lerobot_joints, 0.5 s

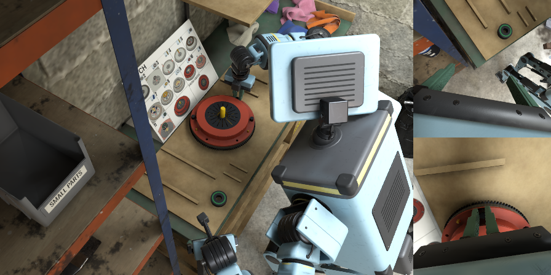R joints 134 40 -93 99 -82 93 -39, 538 -199 71, 0 0 -100, -99 -13 0, 14. L joints 149 115 -78 138 119 -93 -15, 289 398 154, 33 -35 -88, -72 -70 0, 110. Torso joints 300. Base. Camera 89 724 1237, 31 -48 -82, -84 -55 0
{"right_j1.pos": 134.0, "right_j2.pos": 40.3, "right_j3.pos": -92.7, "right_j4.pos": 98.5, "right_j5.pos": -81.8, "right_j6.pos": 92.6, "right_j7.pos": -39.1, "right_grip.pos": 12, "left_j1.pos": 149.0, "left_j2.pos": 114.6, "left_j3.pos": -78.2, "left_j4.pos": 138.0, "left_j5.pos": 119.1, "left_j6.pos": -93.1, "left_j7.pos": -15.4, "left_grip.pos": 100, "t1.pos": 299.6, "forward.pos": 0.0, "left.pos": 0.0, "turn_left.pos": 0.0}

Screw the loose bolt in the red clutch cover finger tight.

{"right_j1.pos": 135.9, "right_j2.pos": 40.6, "right_j3.pos": -95.2, "right_j4.pos": 99.8, "right_j5.pos": -80.6, "right_j6.pos": 91.1, "right_j7.pos": -2.4, "right_grip.pos": 0, "left_j1.pos": 149.0, "left_j2.pos": 114.7, "left_j3.pos": -78.2, "left_j4.pos": 138.1, "left_j5.pos": 119.1, "left_j6.pos": -93.1, "left_j7.pos": -15.4, "left_grip.pos": 100, "t1.pos": 300.0, "forward.pos": 0.0, "left.pos": 0.0, "turn_left.pos": 0.0}
